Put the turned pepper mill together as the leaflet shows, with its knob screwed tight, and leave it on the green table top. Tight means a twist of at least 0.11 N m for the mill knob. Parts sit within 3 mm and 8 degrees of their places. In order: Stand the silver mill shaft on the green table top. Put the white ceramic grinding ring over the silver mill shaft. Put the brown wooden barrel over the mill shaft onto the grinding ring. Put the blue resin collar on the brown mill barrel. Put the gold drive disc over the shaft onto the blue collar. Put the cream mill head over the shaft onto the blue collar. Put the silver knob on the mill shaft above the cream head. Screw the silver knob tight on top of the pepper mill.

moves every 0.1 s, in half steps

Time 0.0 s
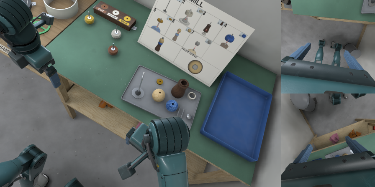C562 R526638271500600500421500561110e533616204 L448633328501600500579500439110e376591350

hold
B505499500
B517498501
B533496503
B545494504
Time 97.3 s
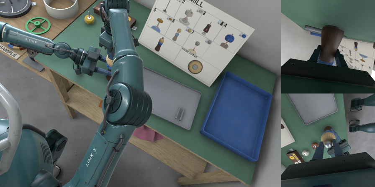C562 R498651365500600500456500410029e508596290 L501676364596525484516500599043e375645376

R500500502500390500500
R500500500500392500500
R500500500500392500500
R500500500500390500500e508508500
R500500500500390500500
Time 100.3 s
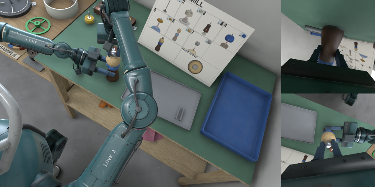C562 R498651365500600500400500495024e517611293 L501676364596525484516500599043e375645376

hold
R500500500500508500500
R500500500500546500500
R500500500500586500500
R500500500500604500500
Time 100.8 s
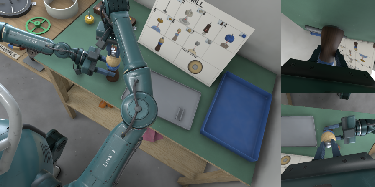C562 R498651364500600500404500529022e517611293 L501676364596525484516500599043e375645376

R500500500500608500500
R500500500500610500500
R500500500500610500500e495486497
R500500500500608500500
R500500500500608500500
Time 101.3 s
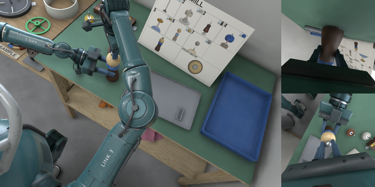C562 R498651364500600500475500597022e516608293 L501676364596525484516500599043e375645376

R500500500500606500500
R500500500500608500500
R500500500500608500500
R500500500500608500500
R500500500500608500500e493484496
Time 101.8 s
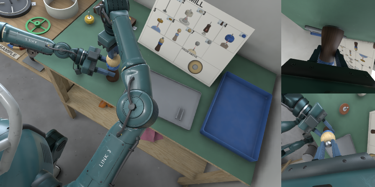C562 R497651364500600500569500572022e515606292 L501676364596525484516500599043e375645376

R500500500500610500500
R500500500500608500500
R500500500500608500500
R500500500500608500500
R500500500500610500500
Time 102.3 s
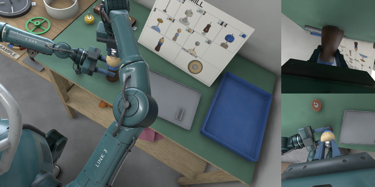C562 R497651365500600500599500488022e513602291 L501676364596525484516500599043e375645376

R500500500500608500500
R500500500500610500500e488482498
R500500500500610500500
R500500500500608500500
R500500500500608500500
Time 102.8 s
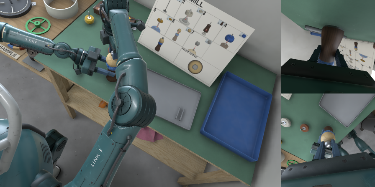C562 R498651365500600500541500409022e511599291 L501676364596525484516500599043e375645376

R500500500500610500500
R500500500500610500500
R500500500500608500500
R500500500500608500500
R500500500500602500500e480486500
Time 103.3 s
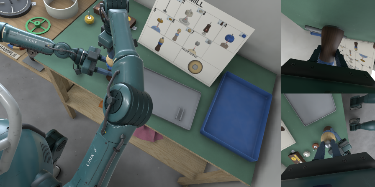C562 R498651365500600500435500424022e508595290 L501676364596525484516500599043e375645376

R500500500500562500500
R500500500500522500500
hold
hold
R500500500500498500515
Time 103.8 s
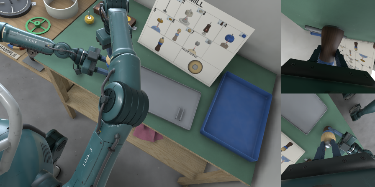C562 R498651365500600500416500445022e506594290 L501676364596525484516500599043e375645376

R500500500500498500508
hold
hold
R502500500500492500500
R500500500500454500500
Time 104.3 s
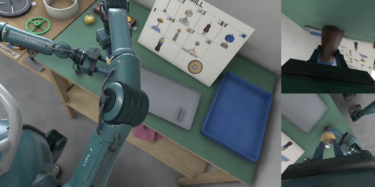C562 R498651365500600500417500444030e506594290 L501676364596525484516500599043e375645376

R500500502500414500500
R500500500500394500500
R500500500500390500500
R500500500500392500500
R500500500500392500500
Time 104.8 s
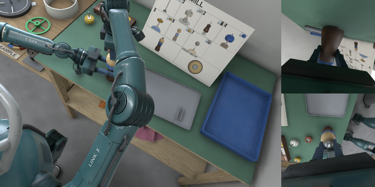C562 R498651365500600500498500400030e510598290 L501676364596525484516500599043e375645376

R500500500500390500500
R500500500500390498500e508508502
R500500500500392500500
R500502500500390500500
R502502500500390500500
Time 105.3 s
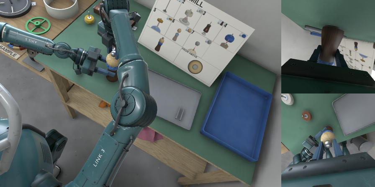C562 R497651365500600500579500438030e513601291 L501676364596525484516500599043e375645376

R500500500500390500500
R500500502500390500500
R500500500500390500500e504506501
R500500500500390500500
R500500500500392500500
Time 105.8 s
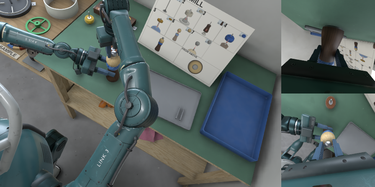C562 R497651364500600500589500546030e514604292 L501676364596525484516500599043e375645376

R500502500500390500500
R500500500500390500500
R500500500500390500500
R500500500500398500500
R500500500500438500500
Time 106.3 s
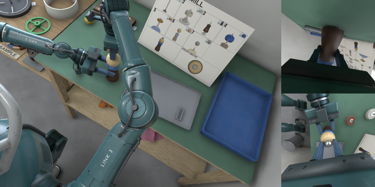C562 R498651364500600500507500600030e516608293 L501676364596525484516500599043e375645376

R500500500500478500500
hold
R500500500500500500482
hold
hold
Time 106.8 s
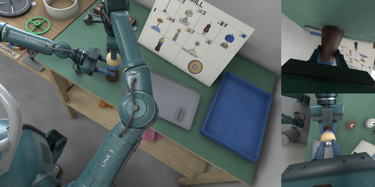C562 R498651364500600500497500600022e516608293 L501676364596525484516500599043e375645376

hold
R500500500500508500500
R500500500500546500500
R500500500500588500500
R500500500500608500500e493484496
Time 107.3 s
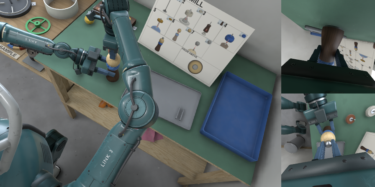C562 R497651364500600500531500595022e516607292 L501676364596525484516500599043e375645376

R500500500500608500500
R500500500500608500500
R500500500500610500500
R500500500500610500500
R500500500500608500500
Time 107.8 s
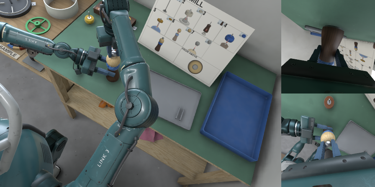C562 R497651364500600500598500522022e514604292 L501676364596525484516500599043e375645376

R500500500500610500500
R500500500500610500500e488484498
R500500500500610500500
R500500500500610500500
R500500500500610500500
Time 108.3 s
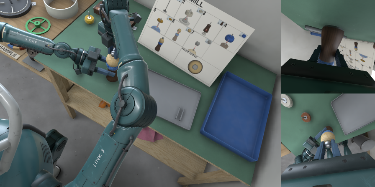C562 R497651365500600500569500427022e512600291 L501676364596525484516500599043e375645376

R500500500500610500500
R500500502500612500500
R500500502500612500500
R500500500500610500500e484482497 L500500500500500500500
R500500500500610500500
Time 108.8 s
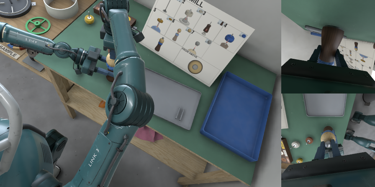C562 R498651365500600500472500404021e509597290 L501676364595525484517500599043e375646376

R500500500500610500500
R500500500500604500500
R500500500500568500500
hold
R502500500500506500500
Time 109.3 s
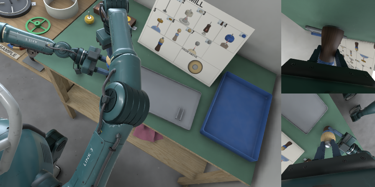C562 R498651365500600500417500444021e506594290 L501676364595525483518500598043e375646376

hold
hold
hold
R500500500500502500524
hold
hold
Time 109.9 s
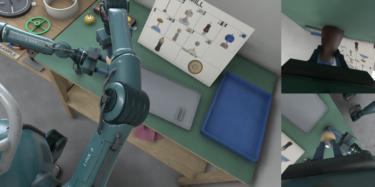C562 R498651365500600500417500444026e506595290 L501676364595525483517500599043e375645376

hold
hold
hold
R500490500 L500500500500500498526
R500468500
